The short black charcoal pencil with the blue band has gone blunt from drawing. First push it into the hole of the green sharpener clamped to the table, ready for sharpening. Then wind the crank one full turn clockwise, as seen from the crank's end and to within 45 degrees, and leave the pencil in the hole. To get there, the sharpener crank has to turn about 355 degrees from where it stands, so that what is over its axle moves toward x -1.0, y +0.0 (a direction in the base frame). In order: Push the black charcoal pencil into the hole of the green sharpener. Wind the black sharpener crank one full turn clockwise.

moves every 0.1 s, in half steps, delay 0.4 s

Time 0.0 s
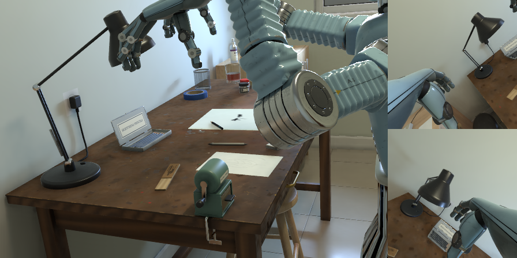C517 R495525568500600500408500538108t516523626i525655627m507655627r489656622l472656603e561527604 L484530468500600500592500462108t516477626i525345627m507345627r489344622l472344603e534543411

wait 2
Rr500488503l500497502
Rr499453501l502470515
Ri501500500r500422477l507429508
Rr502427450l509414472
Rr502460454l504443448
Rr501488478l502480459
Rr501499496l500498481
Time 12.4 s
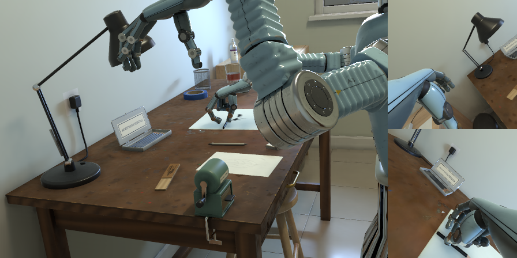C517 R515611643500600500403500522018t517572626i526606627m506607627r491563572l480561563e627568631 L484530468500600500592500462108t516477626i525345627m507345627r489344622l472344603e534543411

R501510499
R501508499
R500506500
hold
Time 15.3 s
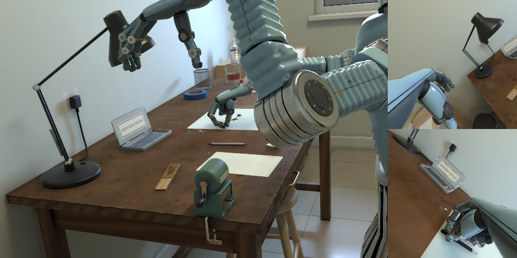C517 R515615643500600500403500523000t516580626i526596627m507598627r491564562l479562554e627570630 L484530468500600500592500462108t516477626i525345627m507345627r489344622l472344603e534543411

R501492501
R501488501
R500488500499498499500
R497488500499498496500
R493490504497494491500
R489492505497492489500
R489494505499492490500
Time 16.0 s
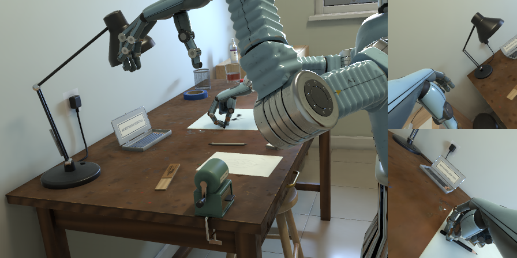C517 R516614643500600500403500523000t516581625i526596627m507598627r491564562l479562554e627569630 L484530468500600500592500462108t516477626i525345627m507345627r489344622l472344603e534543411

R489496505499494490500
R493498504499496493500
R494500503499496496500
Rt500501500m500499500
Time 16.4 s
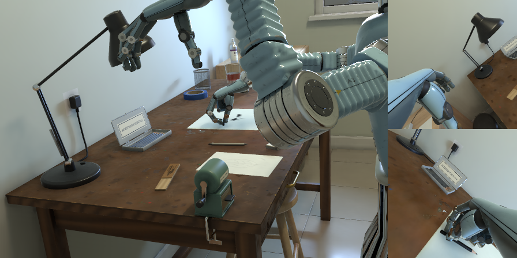C517 R514612643506600499402506519000t516581625i526596627m507598627r491564562l479562554e623567631 L484529468500600500592500462108t516477626i525345627m507345627r489344622l472344603e534543411

Rt499495502i500498501m500497501r500499510l501499508
Rm500497501
R500498500t500499500i500500501m500500501
Rt501505498i500499499m500499499r499500499l501500500
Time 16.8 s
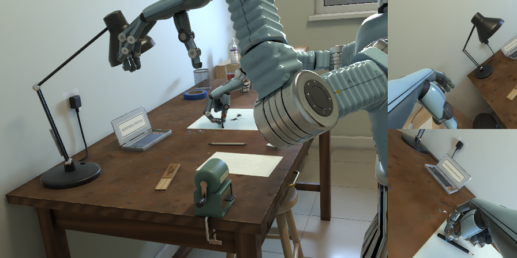C517 R513611644511599498402512515000t517583625i526595627m507597626r491564562l479562554e618566631 L484530468500600500592500462108t516477626i525345627m507345627r489344622l472344603e534543411

Rr500499496l501500496
Rt500501500i500500499
Rt499496501r500500498l501500498
Rm500499499
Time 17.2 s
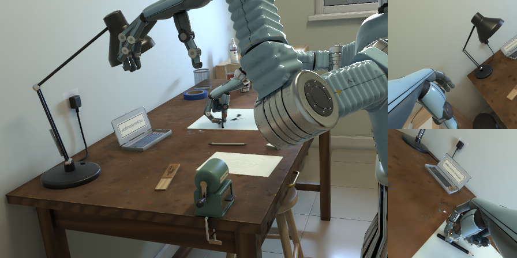C517 R512611644512599498402512515000t516578627i526593628m507594627r491563571l479561562e618566631 L484530468500600500592500462108t516477626i525345627m507345627r489344622l472344603e534543411

Rt499496501i499499499
Rt499496501
Rt499496501m500499499
hold
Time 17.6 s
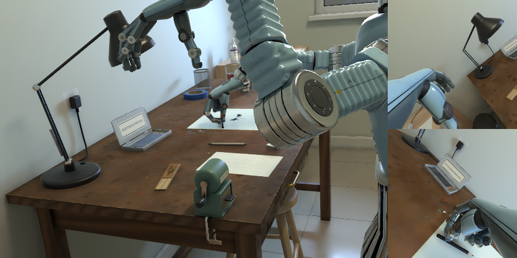C517 R512611644512599498402512515000t516581626i526594627m507594626r491562568l479561559e618566631 L484530468500600500592500462108t516477626i525345627m507345627r489344622l472344603e534543411

Rt500498500i500499499
Rt500498500
Rt500498500
Rt499497501
hold
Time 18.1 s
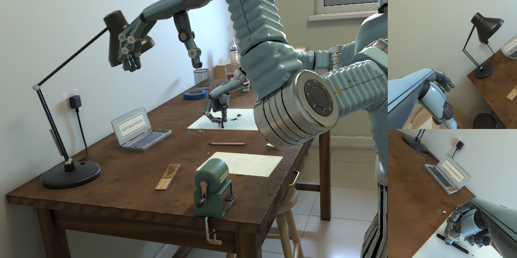C517 R512611644512599498402512515002t515573627i525592625m507592625r491562567l480561559e618566631 L484530468500600500592500462108t516477626i525345627m507345627r489344622l472344603e534543411

Rt500499500
Rr499500502l501500501
Rt500499500
Rt500497501l501500501
Rt500497501r499500502l501500501
Rt500500499
Rt500501500l501500501
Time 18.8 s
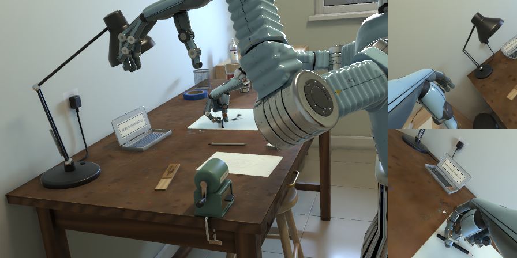C517 R512611644512599498402512515005t514571628i525592625m507592625r491562568l479561559e618566631 L484530468500600500592500462108t516477626i525345627m507345627r489344622l472344603e534543411

Rt500501500r499500502l501500501
Rt500498500
Rt500501500l501500501
Rt500501500r500500502
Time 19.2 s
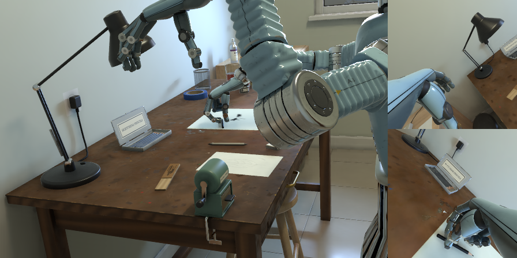C517 R512611644512599498402512515007t514568628i525592625m507592625r490562571l479561561e618566631 L484530468500600500592500462108t516477626i525345627m507345627r489344622l472344603e534543411

Rt500501500l501500501
Rt500501500
Rr500500502l501501501
hold
Rt499498501l501501501
Rr500500502
Rt500499500l501500501
Rl501500501
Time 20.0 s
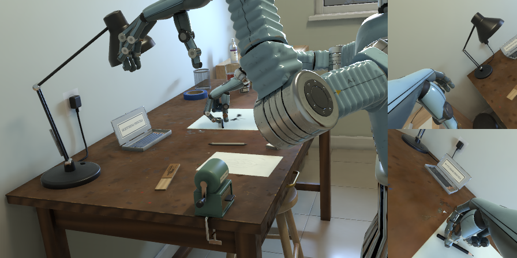C517 R512611644512599498402512515005t514571628i525592625m507592625r490561575l479561563e618566631 L484530468500600500592500462108t516477626i525345627m507345627r489344622l472344603e534543411

Rr500501502
Rt500499500l501500501
Rr500501502
Rr500501502l501500501
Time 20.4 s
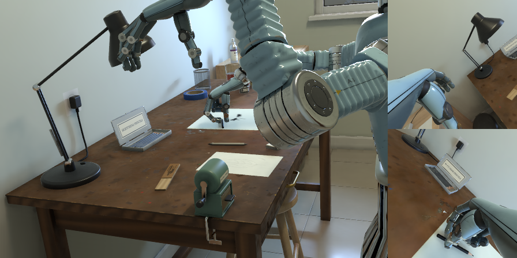C517 R512611644512599498402512515007t514569629i525592625m507592625r490561577l480561564e618566631 L484530468500600500592500462108t516477626i525345627m507345627r489344622l472344603e534543411

Rt500499500l501500501
Rt500498500r500501502
Rl501501501
Rt500498500r500500502
Rt499498500l501501501
R500500500500498500500
R500500500500496500500t500498500r500500501l501501501
R499502501500494500500t500499500
R497504503500492500500r500500501l501501501
R496504501500488500500
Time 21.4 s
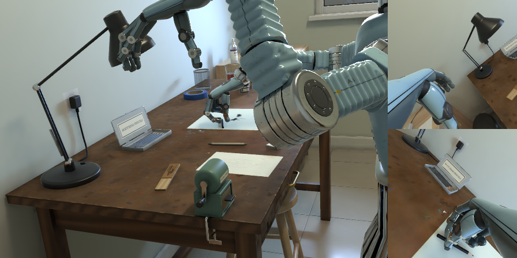C517 R512611644512599498402512515010t514565629i525592625m507592625r490563583l482562567e618566631 L484530468500600500592500462108t516477626i525345627m507345627r489344622l472344603e534543411

R497504500501486501500t500501500r500500501l500500501
R500506500500490500500l500500501
R500510500
R500510500r500500501l500501501
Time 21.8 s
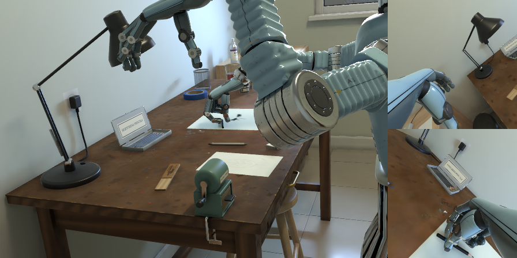C517 R512612645512599498401512510012t513564628i525592625m507592625r490563584l483563568e617567631 L484530468500600500592500462108t516477626i525345627m507345627r489344622l472344603e534543411

R501510501
R501508501l500501501
R501508501r500500501l501500501
R500506500
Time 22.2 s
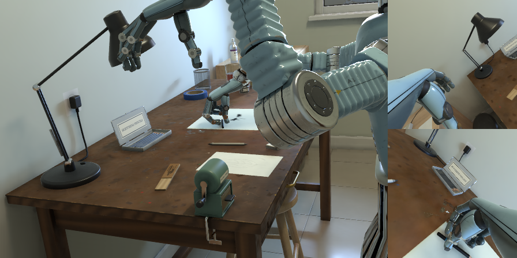C517 R511613645512599499401512503011t513565629i525592625m507592625r490563585l483564569e616567631 L484530468500600500592500462108t516477626i525345627m507345627r489344622l472344603e534543411

R500504500
Rr500500501l501500501
hold
hold
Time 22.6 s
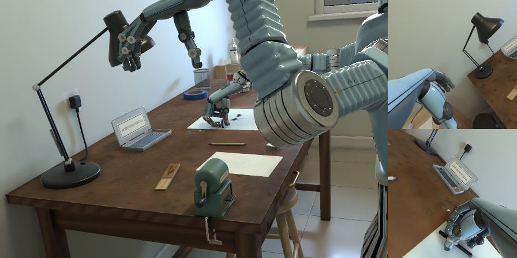C517 R512615645512599499401512503011t513565629i525592625m507592625r490563586l483565570e616568630 L484530468500600500592500462108t516477626i525345627m507345627r489344622l472344603e534543411

R500504500502500496500r500499501l501500501
R499504501500500492500
hold
R500502500r500500501l501500501
hold
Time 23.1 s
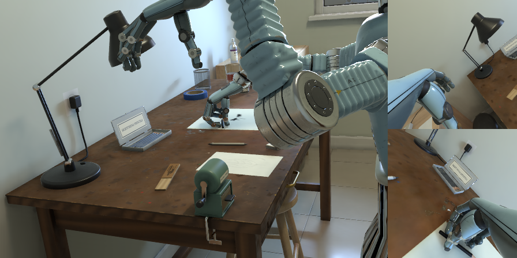C517 R512615645512599500401512503011t513565629i525592625m507592625r490562587l485564571e616568630 L484530468500600500592500462108t516477626i525345627m507345627r489344622l472344603e534543411

hold
Rt500499500l500500501
hold
Rl500500501
hold
Rl501500501
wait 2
